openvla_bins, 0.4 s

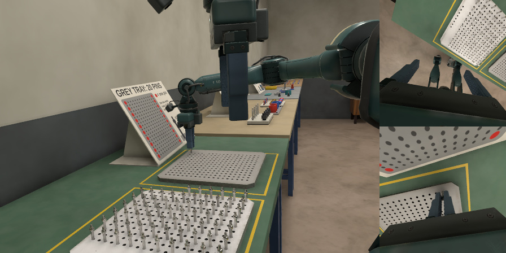R 4 65 1086, 6 98 20, 35 -20 91, 7. L 57 -31 394, 6 98 20, 3 -20 98, 110. Base. Camera 319, -7 -98 -19

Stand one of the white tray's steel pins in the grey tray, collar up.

128 122 127 128 128 128 1 128 128 128 128 128 128 255 128 128 128
